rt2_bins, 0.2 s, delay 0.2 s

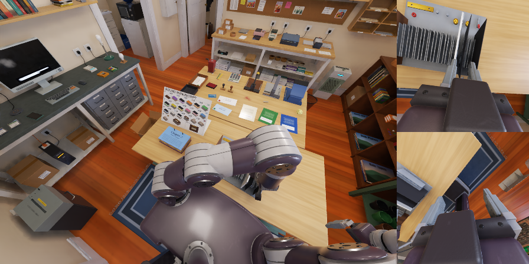R 255 -420 306, 1 -1 -100, -56 -83 0, 94. L 379 -100 217, 51 1 -86, 3 -100 1, 30. Base. Head 33 54. Camera 2 36 918, 50 32 -81, 54 -84 0

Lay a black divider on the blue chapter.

0 128 128 128 128 128 128 0 128 128 128 128 128 128 174 128 128 128 128 128
